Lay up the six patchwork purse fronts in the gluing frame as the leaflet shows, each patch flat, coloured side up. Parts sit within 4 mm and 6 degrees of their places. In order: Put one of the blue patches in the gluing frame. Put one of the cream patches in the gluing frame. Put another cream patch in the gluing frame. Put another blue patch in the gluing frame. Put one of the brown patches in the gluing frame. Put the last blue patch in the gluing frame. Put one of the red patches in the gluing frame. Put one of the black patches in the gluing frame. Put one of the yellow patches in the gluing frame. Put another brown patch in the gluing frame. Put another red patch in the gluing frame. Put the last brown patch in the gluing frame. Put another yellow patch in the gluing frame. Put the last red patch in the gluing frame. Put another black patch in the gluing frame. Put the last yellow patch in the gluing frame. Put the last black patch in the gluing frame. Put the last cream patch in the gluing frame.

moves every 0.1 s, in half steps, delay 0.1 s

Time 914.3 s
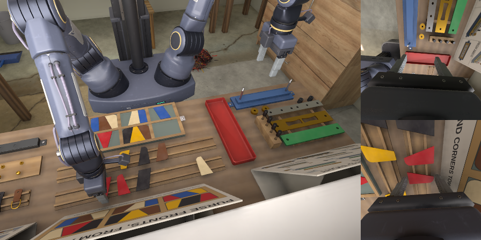C550 R448669323500600500526500403074e425561379 L575614405500600500526500403075e536545472

hold
R498500501500500500490
hold
hold
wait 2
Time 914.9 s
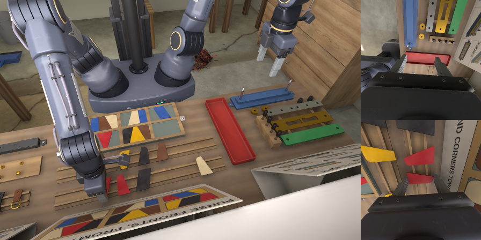C550 R447669323500600500526500403068e425561379 L575614405500600500526500403075e536545472

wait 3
R501488502
R501476502
R501468502500498500500
R502468503500496500500
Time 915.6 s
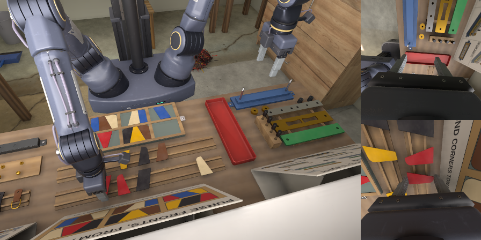C550 R448666323500600500526500403067e424560380 L575614405500600500526500403075e536545472

R504474507500490500500
R508476512500484500500
R512484516500478500500
R516492521500472500500
